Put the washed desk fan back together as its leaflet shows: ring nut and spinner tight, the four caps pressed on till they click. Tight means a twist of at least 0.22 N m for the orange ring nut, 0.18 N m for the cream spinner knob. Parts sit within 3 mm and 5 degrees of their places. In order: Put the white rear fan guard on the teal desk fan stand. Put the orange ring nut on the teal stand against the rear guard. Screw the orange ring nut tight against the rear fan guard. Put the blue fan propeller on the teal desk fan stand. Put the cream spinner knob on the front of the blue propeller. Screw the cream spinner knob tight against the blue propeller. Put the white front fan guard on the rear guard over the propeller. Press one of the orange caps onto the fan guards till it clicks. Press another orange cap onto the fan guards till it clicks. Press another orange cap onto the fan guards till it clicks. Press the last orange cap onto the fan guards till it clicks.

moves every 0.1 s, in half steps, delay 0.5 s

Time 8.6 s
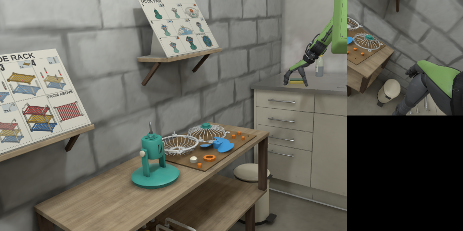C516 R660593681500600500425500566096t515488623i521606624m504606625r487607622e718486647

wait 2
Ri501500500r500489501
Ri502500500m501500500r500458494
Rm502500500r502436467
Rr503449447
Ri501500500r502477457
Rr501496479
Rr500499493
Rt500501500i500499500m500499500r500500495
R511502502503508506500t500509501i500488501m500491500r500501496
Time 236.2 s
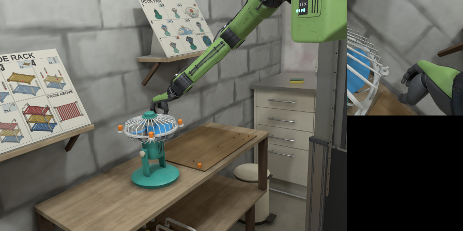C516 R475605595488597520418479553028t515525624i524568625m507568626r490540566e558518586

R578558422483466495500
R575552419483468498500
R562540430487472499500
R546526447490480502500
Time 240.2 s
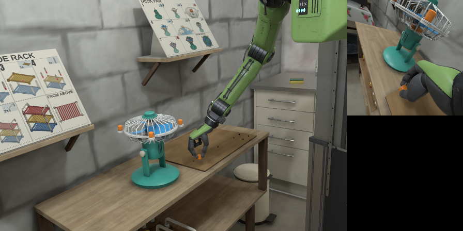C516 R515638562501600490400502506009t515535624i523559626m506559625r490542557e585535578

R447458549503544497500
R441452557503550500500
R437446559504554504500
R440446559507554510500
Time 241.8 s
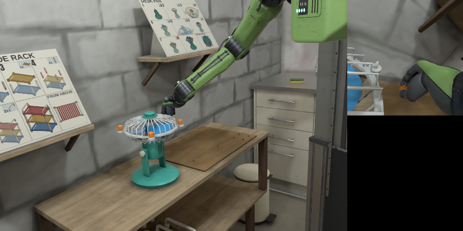C516 R480608595481597517466477591009t515535624i523559626m506559625r490543556e561529580

R474460478489556500500
R478460474487556502500
R485462467486556503500
R489464459486556503500
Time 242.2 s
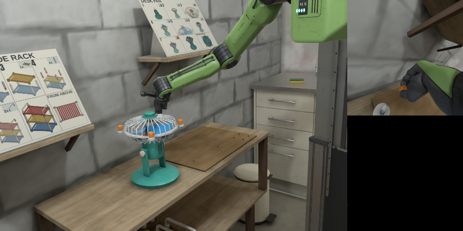C516 R472601597486596525503475597009t515535624i523559625m506559625r490543556e548536568

R491466451486554501500
R495474446486550501500
R498498458490536502500
R500520473494518503500
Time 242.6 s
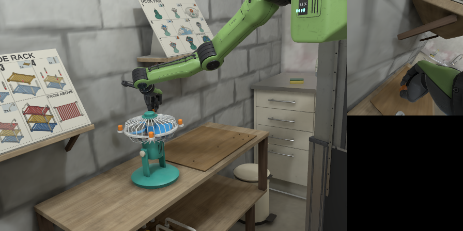C516 R465592592496598520548485587009t515535624i523559625m506559625r490543556e530534555

R502520489
hold
hold
hold
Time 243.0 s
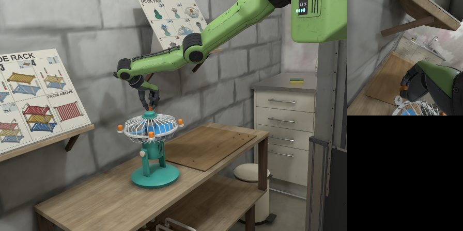C516 R464586581500599511577493563009t515535624i523559625m506559625r490543556e515525545

hold
hold
R500502500499504501500
R499504499499508504500
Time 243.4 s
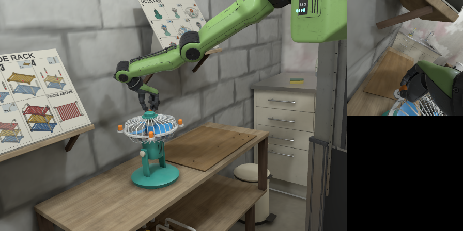C516 R464589579500600509580495560009t515535624i523559625m506559625r490543556e512523541

R499506499
R500510500
R500510500501498501500
R501508499
R501506499500498500500
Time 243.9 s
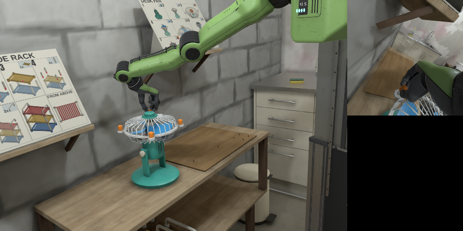C516 R464589579500600509580495560009t515535624i523559625m506559625r490543556e512522541

hold
hold
R500500500
R500502500t502514495i499491497m499492496
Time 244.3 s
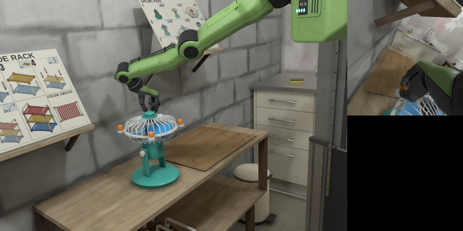C516 R464591579498600509582497558009t515535624i523559625m506559625r490543556e511521540

R500506500t502521491i498488495m499489494
R501512499499498501500t503522491e500502497
R501514499499496501500t502523491i497487495m500488495
R501512499500496503500t503526489i497486494m500487494
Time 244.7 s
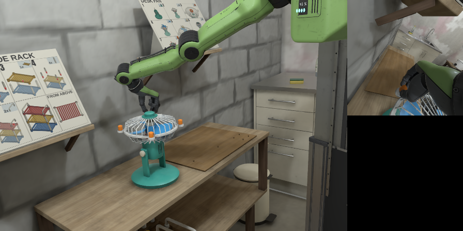C516 R464592579498600509581497558009t515535624i523559625m506559625r490543556e511522540

R503514500t503527488i497485494m499486493
R501512499500496500500t503526489m499487494
R501514499i498486494
R501514499t502525490i498486495m500488495
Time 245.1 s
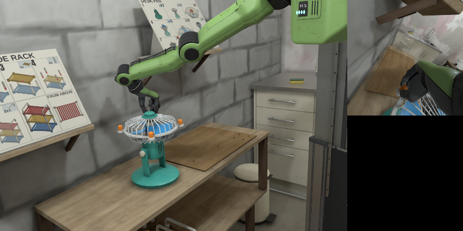C516 R463593579497600509581497559007t515536624i524558625m506559624r490543556e511523540

R501514499t502524490m500489495
Ri497488495
Rt501523491i497488495
Rt501522491m499490495
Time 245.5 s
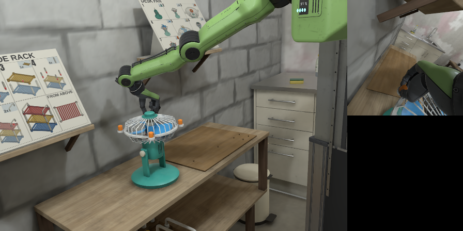C516 R463595579495600509580499561007t515536624i523558625m506558624r490543556e512522540

Rt501521492i497489496
R501506499m499490496
R501500499500500497500t501522492
R501496499500502497500
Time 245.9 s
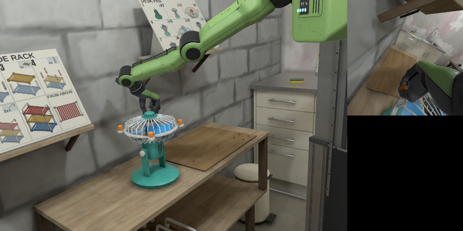C516 R464595579495600509579499561007t516536624i525558625m506558624r490543556e512523540

R501494499
hold
Rt501519493m501491496
Rt501518493i497489496
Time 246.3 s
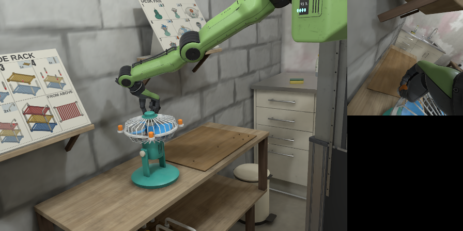C516 R463595579495600508579499561007t515536624i525558625m505558624r490543556e512523540

Rt500517494m500492496
Rt500513496i498492497m500494497
Rt500504499i500497499m500498499
R501492499t500499500i501500500m500501500
R501474499501504499500t500498500i500502500m500502500
R496452496503506497500t500498500i500503500m500503500
